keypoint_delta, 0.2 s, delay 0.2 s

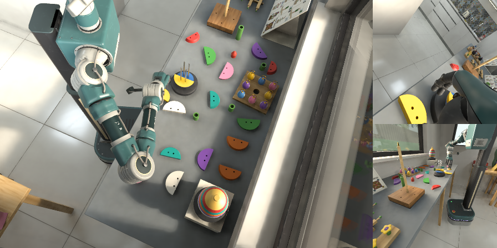R -80 1177 664, 14 98 11, 4 -12 99, 62, tips 15 9 124, 24 85 125, 7 85 125, -10 41 66, -21 39 60. Base. Camera 2061, 3 93 38, 100 -4 0

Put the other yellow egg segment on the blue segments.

R508506511465501490513503490t500500500i501500500m500499500r500500500l500500500 B500500500
